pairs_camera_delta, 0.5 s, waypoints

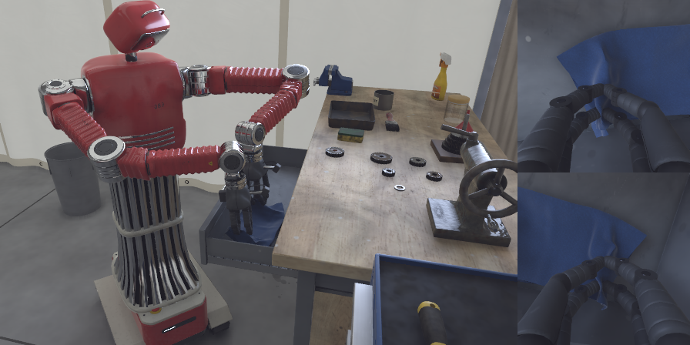R -44 168 1196, 12 89 44, -3 45 -89, 0, tips 18 -4 148, 18 6 149, -18 4 146, -18 -13 147. L -1 93 1351, 11 91 40, -41 41 -82, 0, tips 18 5 147, 18 -5 148, -18 -10 147, -18 5 148. Camera 744, 1 -89 -45

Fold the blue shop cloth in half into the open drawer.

R: position x=-1 y=+0 z=+1 rotation rx=+0.0 ry=-0.2 rz=+0.5 thumb thumb_x=+0 thumb_y=+18 thumb_z=-10 index index_x=+0 index_y=-27 index_z=-16 middle middle_x=+0 middle_y=-22 middle_z=-12 ring ring_x=+0 ring_y=+24 ring_z=-11 | L: position x=-1 y=+0 z=+1 rotation rx=+0.0 ry=-0.1 rz=+0.1 thumb thumb_x=+0 thumb_y=-18 thumb_z=-10 index index_x=+0 index_y=+28 index_z=-16 middle middle_x=+0 middle_y=+27 middle_z=-14 ring ring_x=+0 ring_y=-28 ring_z=-16
